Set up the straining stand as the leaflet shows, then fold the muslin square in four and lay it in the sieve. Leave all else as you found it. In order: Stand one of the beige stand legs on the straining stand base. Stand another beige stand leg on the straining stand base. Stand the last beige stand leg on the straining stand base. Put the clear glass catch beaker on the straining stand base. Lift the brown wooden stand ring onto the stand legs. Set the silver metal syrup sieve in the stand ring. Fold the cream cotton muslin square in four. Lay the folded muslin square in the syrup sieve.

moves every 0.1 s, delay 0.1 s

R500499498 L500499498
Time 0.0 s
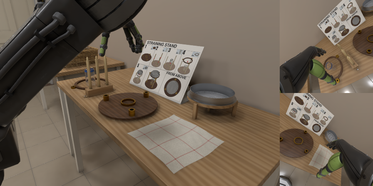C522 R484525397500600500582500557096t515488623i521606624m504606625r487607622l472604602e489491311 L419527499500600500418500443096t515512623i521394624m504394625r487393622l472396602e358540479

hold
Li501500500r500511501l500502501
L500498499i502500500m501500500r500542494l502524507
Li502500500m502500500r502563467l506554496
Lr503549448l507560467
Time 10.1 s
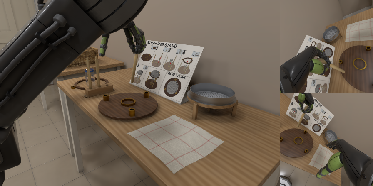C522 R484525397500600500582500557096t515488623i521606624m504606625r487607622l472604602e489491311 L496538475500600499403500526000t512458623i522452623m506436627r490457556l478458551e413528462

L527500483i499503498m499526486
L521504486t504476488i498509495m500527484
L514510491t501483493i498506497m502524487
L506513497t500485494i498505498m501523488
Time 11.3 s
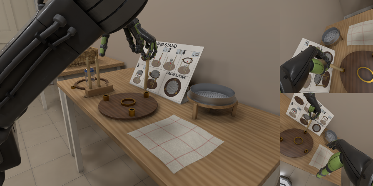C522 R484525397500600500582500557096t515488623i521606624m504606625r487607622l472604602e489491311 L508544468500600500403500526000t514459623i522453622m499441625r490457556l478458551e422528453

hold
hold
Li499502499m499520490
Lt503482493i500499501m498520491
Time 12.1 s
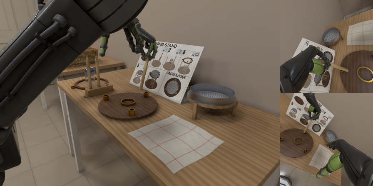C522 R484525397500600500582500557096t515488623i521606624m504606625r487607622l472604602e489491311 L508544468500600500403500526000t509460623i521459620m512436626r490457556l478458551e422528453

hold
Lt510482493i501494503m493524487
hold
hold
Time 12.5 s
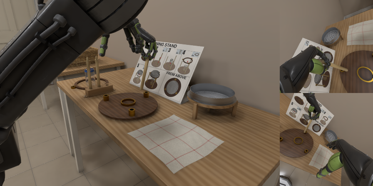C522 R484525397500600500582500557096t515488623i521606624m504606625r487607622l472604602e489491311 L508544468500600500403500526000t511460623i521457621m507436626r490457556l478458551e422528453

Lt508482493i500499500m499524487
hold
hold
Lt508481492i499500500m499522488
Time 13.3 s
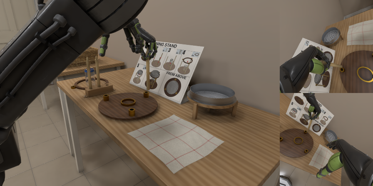C522 R484525397500600500582500557096t515488623i521606624m504606625r487607622l472604602e489491311 L508544468500600500403500526000t514460623i522454622m500441624r490457556l478458551e422528453

hold
Lt504481492
hold
Lt503485495i500502500m504517491
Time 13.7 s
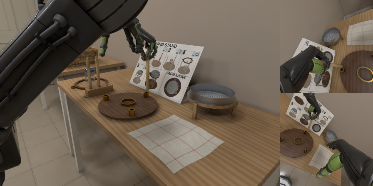C522 R484525397500600500582500557096t515488623i521606624m504606625r487607622l472604602e489491311 L508544468500600500403500526000t514460623i522454622m501441624r490457556l478458551e422528453

Lt502489496i500500501m505515493
Lt502491497i500499500m505513494
Lt501493498i500498501m504511495
Lt503494498i501495502m502512495
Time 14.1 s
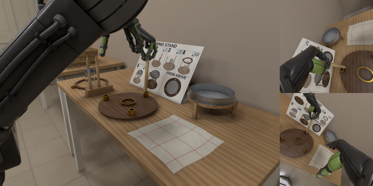C522 R484525397500600500582500557096t515488623i521606624m504606625r487607622l472604602e489491311 L508544468500600500403500526000t513460624i522455621m504438626r490457556l478458551e422528453

Lt503495498
Lt503494498i501492503m501511496
Lm500511496
Lt503495499
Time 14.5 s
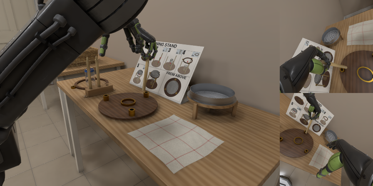C522 R484525397500600500582500557096t515488623i521606624m504606625r487607622l472604602e489491311 L508544468500600500403500526000t512460623i522455622m506436627r490457556l478458551e422528453

hold
Li502492503
Lr500500501
Ll500501501
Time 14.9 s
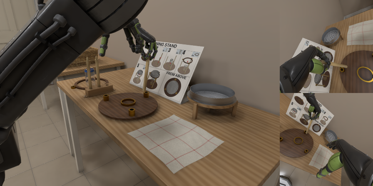C522 R484525397500600500582500557096t515488623i521606624m504606625r487607622l472604602e489491311 L508544468500600500403500526000t513459623i522454622m505435628r490457556l478458551e422528453

Lt503497499i501493503
hold
hold
Ll501500500
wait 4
L499499500501500499500
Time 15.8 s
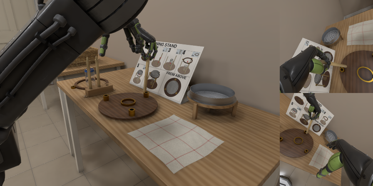C522 R484525397500600500582500557096t515488623i521606624m504606625r487607622l472604602e489491311 L508544468500600500403500526000t513459623i522453622m505435628r490457557l479459552e422528453

L498500500502500499500
L497501499504500499500
L497501499505500498500
L497501500505500497500
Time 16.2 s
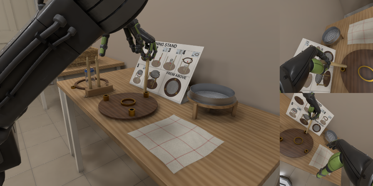C522 R484525397500600500582500557096t515488623i521606624m504606625r487607622l472604602e489491311 L507545468501600504403500526000t513459623i522453622m505435628r490457557l479459552e421530455

L497501499505500497500e491507510
L497502498505500497500
L497501498506500497500
L496502498506500498500
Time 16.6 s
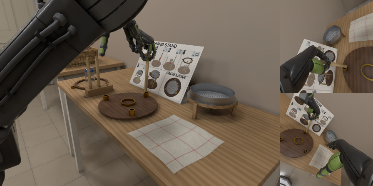C522 R484524397500600500582500557096t515488623i521606624m504606625r487607622l472604602e489491311 L507545469506599511403503526000t513459623i522453622m505435628r490457557l479459552e417533460

L496501498505500497500
L497501498504500497500
L497501499504500498500
L498500499503500499500
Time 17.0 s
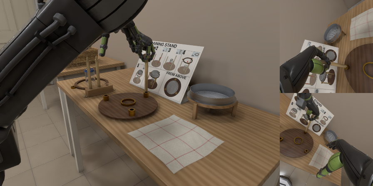C522 R484525397500600500582500557096t515488623i521606624m504606625r487607622l472604602e489491311 L506547468510598519404505526000t513459623i522453622m505435628r490457557l479459552e414537463

L499500499502500499500
L499499499
hold
hold
hold
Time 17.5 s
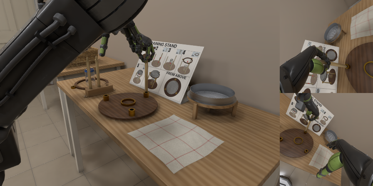C522 R484525397500600500582500557096t515488623i521606624m504606625r487607622l472604602e489491311 L506547468511597522404505526000t513459623i522453622m505435628r490457557l479459552e413538464

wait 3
L499500499
L500501498
hold
L499501499
L499501499
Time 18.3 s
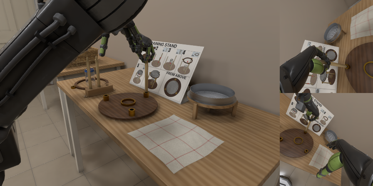C522 R484525397500600500582500557096t515488623i521606624m504606625r487607622l472604602e489491311 L506547468511597522404505526000t513459623i522453622m505435628r490457557l479459552e413538464

L499501500
L499501499
L499501499
L499501499
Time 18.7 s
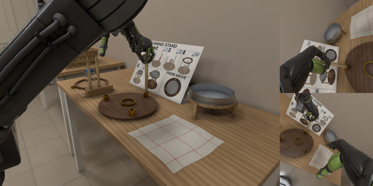C522 R484525397500600500582500557096t515488623i521606624m504606625r487607622l472604602e489491311 L506548468511597522404505526000t513459623i522453622m505435628r490457557l479459552e413539464

L499502500
L499503500
L499503499
L499503499
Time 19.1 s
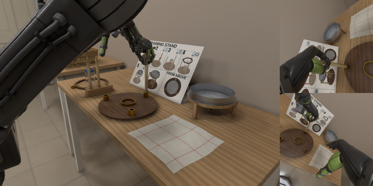C522 R484525397500600500582500557096t515488623i521606624m504606625r487607622l472604602e489491311 L506550468511597522404505526000t513459623i522453622m505435628r490457557l479459552e412540464

L499503499
L499503499
L499503499
L500503499
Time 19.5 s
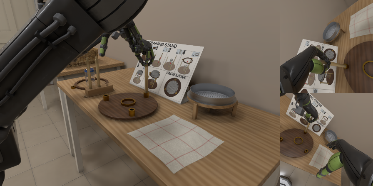C522 R484525397500600500582500557096t515488623i521606624m504606625r487607622l472604602e489491311 L505551468511597522404505526000t513459623i522453622m505435628r490457557l479459552e412541464

L500503499
L499503499
L499504500
L499504500
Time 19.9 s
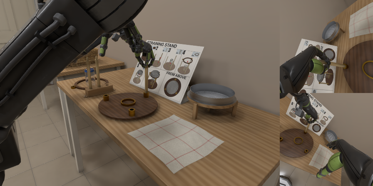C522 R484525397500600500582500557096t515488623i521606624m504606625r487607622l472604602e489491311 L506554468511597522404505526000t513459623i522453622m505435628r490457557l479459552e412542465

L499504500
hold
L499499499t503496499
Lt503495498m501513495
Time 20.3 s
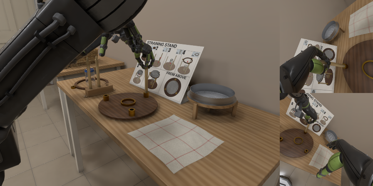C522 R484525397500600500582500557096t515488623i521606624m504606625r487607622l472604602e489491311 L506555468511597522404505526000t513460623i522453622m505435628r490457557l479459552e411543465

Lr500500499l500500499
hold
hold
Ll500499500
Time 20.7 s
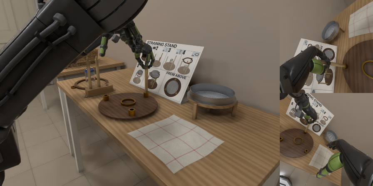C522 R484525397500600500582500557096t515488623i521606624m504606625r487607622l472604602e489491311 L506555468511597522404505526000t513459623i522453622m506435628r490457556l478458551e411543465

Lt503496499m500513495
L499500500t503497499m500512495
L499502500r500500501l501501501
L499503500
L499504500t503496499
Lt503495499m500513495r500500499
L500505500t503493498l500499499
hold
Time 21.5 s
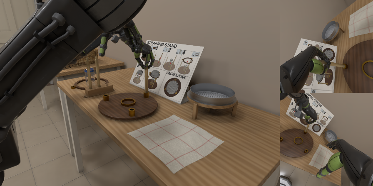C522 R484525397500600500582500557096t515488623i521606624m504606625r487607622l472604602e489491311 L506555468512597522404506526000t513460623i522454622m506435627r490457557l479459552e411543465

Lt503494498m500513494
hold
hold
L499505500
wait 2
L499499500500500500500
L499501500
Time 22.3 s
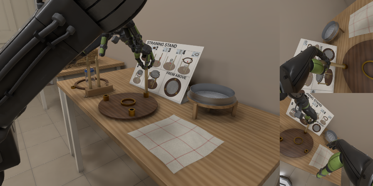C522 R484525397500600500582500557096t515488623i521606624m504606625r487607622l472604602e489491311 L506555468512597522404506526000t513460623i522453622m505436627r490457556l478458551e411544465

L499502501501500501500
Lt503495499m501513496
L499501500t503494498m501513495
L500500500
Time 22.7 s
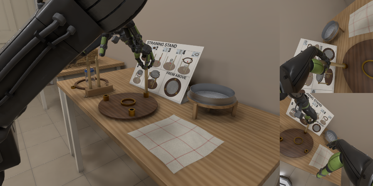C522 R484525397500600500582500557096t515488623i521606624m504606625r487607622l472604602e489491311 L506555468511597522404505526000t513459623i522453622m505436627r490457556l478458551e411544465

L500499500
hold
L498498499
Lt503495499
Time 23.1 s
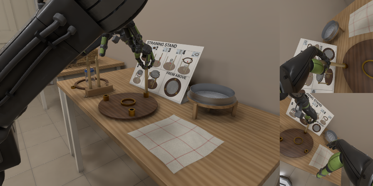C522 R484525397500600500582500557096t515488623i521606624m504606625r487607622l472604602e489491311 L506555468511597522404505526000t513459623i522453622m507435627r490457556l478458551e411543465

Lt503498500m500512496
hold
Lt503497499i501493503r499500501l500501501
hold
Lr500500501
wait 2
L500498499
L500497499
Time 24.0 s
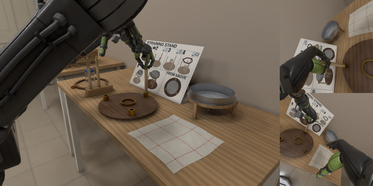C522 R484525397500600500582500557096t515488623i521606624m504606625r487607622l472604602e489491311 L505555468511597522404505526001t513460623i522453623m507434628r490457557l478459552e411543465

L499496499
L499497499
hold
hold
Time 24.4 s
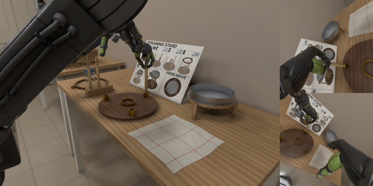C522 R484525397500600500582500557096t515488623i521606624m504606625r487607622l472604602e489491311 L506554468511597522404505526001t513460623i522453623m507434628r490457557l478459552e411543465

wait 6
L500500499
L500501499
L499502500
L499502500
hold
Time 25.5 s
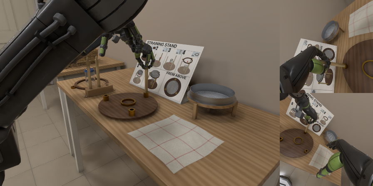C522 R484525397500600500582500557096t515488623i521606624m504606625r487607622l472604602e489491311 L506555468511597522404505526001t513460623i522453623m507434628r490457557l478459552e412543465

Lt503496499
L499502500t503495499m499513495
Lt503494498m499514494r500500499
L499499500l500499499
Lt503494498
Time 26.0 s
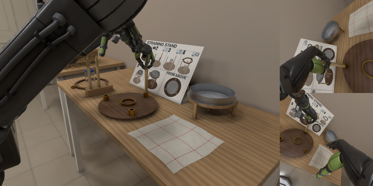C522 R484525397500600500582500557096t515488623i521606624m504606625r487607622l472604602e489491311 L506555468511597522404505526000t513459623i522453623m506435627r490457557l478459552e411543465

Li501494502
hold
L499499499
hold
Lt502496499i501496502m500511496
Lt501499500i500499501m500504499
Lt500501500i500499500m500499500
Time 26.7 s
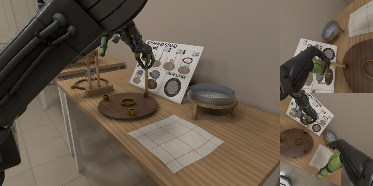C522 R484525397500600500582500557096t515488623i521606624m504606625r487607622l472604602e489491311 L506555468511597522404505526000t513459623i522453622m505435627r490457556l478458551e411543465

Lt500503500i500496500m500497500
Lt501505500i501494501m500495500
Lt502518501i503478503m500486498r500501502l501502502
Lt502521501i502476503m501482497r500502507l500501503
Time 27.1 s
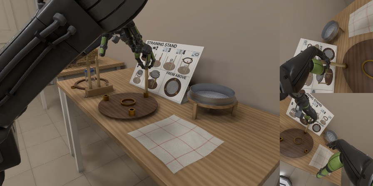C522 R484525397500600500582500557096t515488623i521606624m504606625r487607622l472604602e489491311 L506555468511597522404505526007t513463623i522450622m505431628r490457556l478458551e411543465

Li500472500m502485496l501502505
Li499483500m501498499r500501503
Li499495500m500507501r500500502l500500502
Li500503501m500508501r500500502l500500502
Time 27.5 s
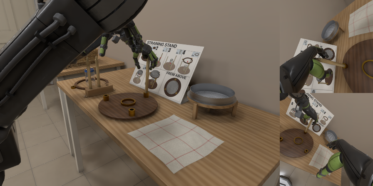C522 R484525397500600500582500557096t515488623i521606624m504606625r487607622l472604602e489491311 L506555468511597522404505526051t514483624i524419624m506413624r490459563l479461556e411543465

Lm500505500
L500499498m500502500r500500502l500500502
L500499497
L500499497
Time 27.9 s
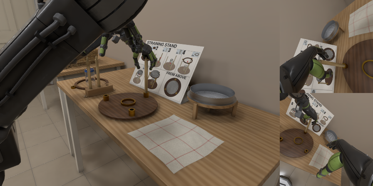C522 R484525397500600500582500557096t515488623i521606624m504606625r487607622l472604602e489491311 L506555468511597522404505526047t514484624i524422625m506422625r490459565l478461558e412543465

L500498497l501501501
hold
hold
L499499499
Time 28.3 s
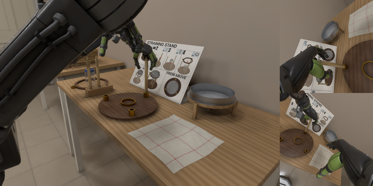C522 R484525397500600500582500557096t515488623i521606624m504606625r487607622l472604602e489491311 L506555467511597522404505526047t514484624i524422625m506422625r490460566l479461559e412543464

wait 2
R501498499 L499493499t501499500i500501500
R503496498 L499486499t501495500i500503500m500502500r500500499l500500499
R506495497 L499477499t501500500i500501500m501500500r500501500l500499500
R508493497 L499471499t500496500i500503500m500503500r500500499
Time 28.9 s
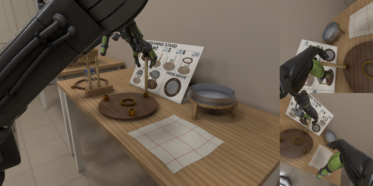C522 R485524397500600500582500557096t515488623i521606624m504606625r487607622l472604602e489491311 L506552467511597522404504526043t515481624i524424625m506423625r490460566l479461559e412542464

R509492497 L499466500t500501500i500501500m500501500r500500501l500500501
R510492497 L499463501i500499500
R511492497 L493464503i500499500
R511492497 L485468505499500500500
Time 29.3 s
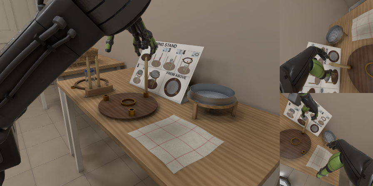C522 R489521396500600500582500557096t515488623i521606624m504606625r487607622l472604602e489492310 L506537468511597522404505526043t515482624i524424625m506424625r490460566l479461560e415533461

R510491497 L475479510498500501500
R510491497 L468490513496500502500
R510491498 L464498514496500502500
R510492498 L464500513496500502500
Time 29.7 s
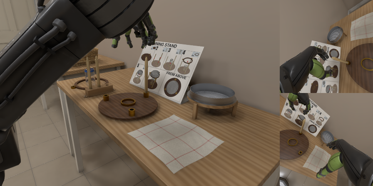C522 R494518394500600500582500557096t515488623i521606624m504606625r487607622l472604602e490492309 L495530472509598518404504526043t515482624i524424625m506424625r490460566l479461560e411529464

R510492498 L465499513496500502500
R511492496 L466499512496500502500e476503514
R511492496 L465499512496500502500
R511492496 L464499512496500502500
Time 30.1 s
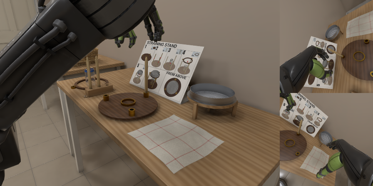C522 R499514393500600500582500557096t515488623i521606624m504606625r487607622l472604602e490493308 L480530478507599513404503526043t515482624i524424625m506424625r490460566l479461560e400532471

R511491497 L464499513496500502500
R511490497 L464498513496500502500
R511490496 L465497512497500502500
R511490496 L465497512497500502500
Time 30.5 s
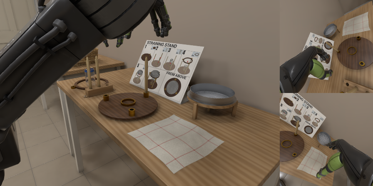C522 R504511393500600500582500557096t515488623i521606624m504606625r487607622l472604602e491493308 L464530483504600507403502526043t515482624i524424625m506424625r490460566l479461560e390534475

R510491496 L465498513496500502500
R510492497 L465500513496500502500
R511492497 L467505512496500503500e476503504
R511492497e497499502 L472512511497501502500e472503504
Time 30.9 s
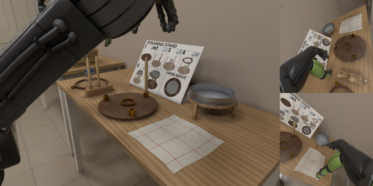C522 R509507391500600500582500557096t515488623i521606624m504606625r487607622l472604602e491492308 L449530489502600502403501526043t515482624i524424625m506424625r490460566l479461560e380536478

R511491497 L480522508498500501500
R511490497 L489531504
R512493496 L496536501
R512493496 L500536499
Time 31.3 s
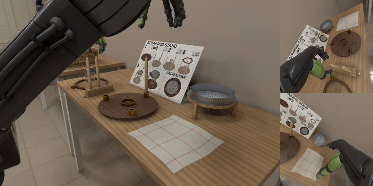C522 R514504391500600500582500557096t515488623i521606624m504606625r487607622l472604602e490492309 L442542493500600500403500526043t515482624i524424625m506424625r490460566l479461560e369541480

R510493496 L500530498
R507493496 L499524498
R505495497 L499517498
R503496498 L500512498
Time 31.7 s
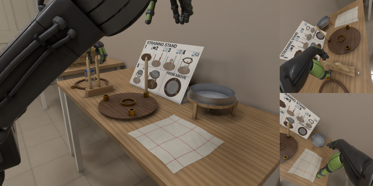C522 R518501390500600500582500557096t515488623i521606624m504606625r487607622l472604602e490492310 L442554493500600500403500526043t515482624i524424625m506424625r490460566l479461560e363548480

R502498498 L500505498
hold
hold
hold
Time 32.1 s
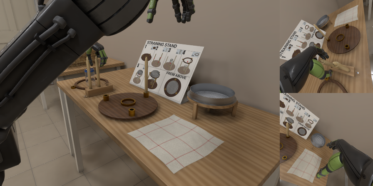C522 R519501389500600500582500557096t515488623i521606624m504606625r487607622l472604602e489492310 L442557492500600500403500526043t515482624i524424625m506424625r490460566l479461560e361549479

hold
hold
R499499498 L501499498
R499498497
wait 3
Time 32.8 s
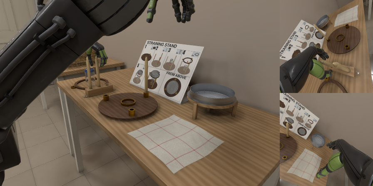C522 R519501389500600500582500557096t515488623i521606624m504606625r487607622l472604602e489492310 L442557492500600500403500526043t515482624i524424625m506424625r490460566l479461560e362549479

Lt500488500i500512500m500512500
hold
Lt500488500i500513500m500512500
Lt500496500i500506500
Lt500497500i500505500m500505500
